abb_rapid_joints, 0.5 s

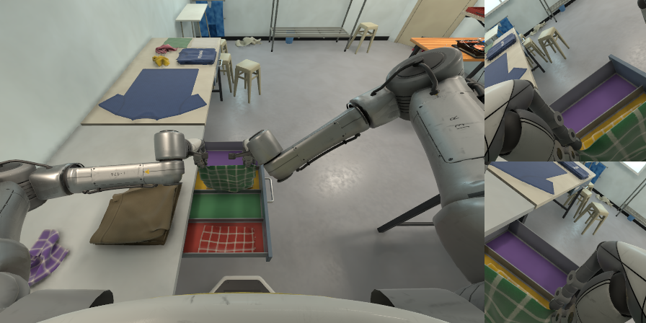R joints 87 39 -114 120 28 -64 123, 569 -21 989, -2 6 -100, 100 9 -1, 0, tips 17 41 135, 26 55 136, 6 55 135, -11 51 132. L joints 46 55 -71 127 24 -73 84, 566 155 991, -3 -7 -100, -100 8 2, 0, tips 17 -41 136, 26 -53 135, 6 -55 136, -11 -51 132. Torso joints 860. Base. Head 0 52. Camera 132 1 1552, 62 0 -79, 0 -100 0
T_ROB_R: MoveAbsJ [86.5,38.7,-114.3,120.2,27.6,-63.8,122.9], vmax, fine, tool0;
T_ROB_R: g_MoveTo 0.0;
T_ROB_R: Set_thumb [17.0,41.2,134.5];
T_ROB_R: Set_index [26.3,54.6,135.8];
T_ROB_R: Set_middle [5.9,54.8,135.0];
T_ROB_R: Set_ring [-11.2,51.1,131.6];
T_ROB_L: MoveAbsJ [45.7,55.1,-70.9,126.7,24.0,-73.5,83.6], vmax, fine, tool0;
T_ROB_L: g_MoveTo 0.0;
T_ROB_L: Set_thumb [16.8,-40.7,135.5];
T_ROB_L: Set_index [26.4,-53.2,135.3];
T_ROB_L: Set_middle [5.8,-55.1,135.6];
T_ROB_L: Set_ring [-11.2,-50.9,131.5];
Set_torso [860.1];
Set_base [0.0,0.0,0.0];
Set_head [-0.1,51.6];

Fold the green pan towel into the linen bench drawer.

T_ROB_R: MoveAbsJ [84.1,36.4,-116.4,127.9,23.3,-72.3,129.5], vmax, fine, tool0;
T_ROB_R: g_MoveTo 0.2;
T_ROB_R: Set_thumb [19.5,61.4,126.9];
T_ROB_R: Set_index [22.4,42.6,130.7];
T_ROB_R: Set_middle [5.8,50.1,133.1];
T_ROB_R: Set_ring [-11.2,51.8,131.5];
T_ROB_L: MoveAbsJ [40.3,57.6,-73.6,134.8,17.4,-76.4,87.4], vmax, fine, tool0;
T_ROB_L: Set_thumb [19.8,-64.4,127.3];
T_ROB_L: Set_index [22.4,-42.4,130.8];
T_ROB_L: Set_middle [5.6,-48.6,132.2];
T_ROB_L: Set_ring [-11.2,-51.7,131.5];
Set_torso [858.9];
Set_base [0.0,-0.1,0.0];
